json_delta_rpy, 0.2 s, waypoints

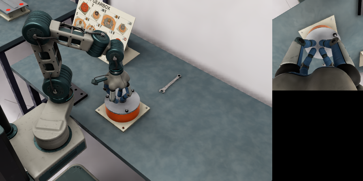R 368 -81 993, 0 0 -100, 92 39 0, 19, tips 0 -19 157, 19 0 158, 0 19 157, -19 0 157. Base. Camera -242 -740 1966, 52 46 -72, 67 -74 0

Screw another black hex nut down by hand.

{"arm": {"position": {"x": 0.3, "y": 20.6, "z": -2.1}, "rotation": {"roll": 0.0, "pitch": 0.0, "yaw": 24.0}, "thumb": {"thumb_x": 0.0, "thumb_y": 0.7, "thumb_z": 0.0}, "index": {"index_x": -0.7, "index_y": 0.0, "index_z": -0.8}, "middle": {"middle_x": 0.0, "middle_y": -0.4, "middle_z": 0.0}, "ring": {"ring_x": -0.1, "ring_y": 0.0, "ring_z": 0.0}}}
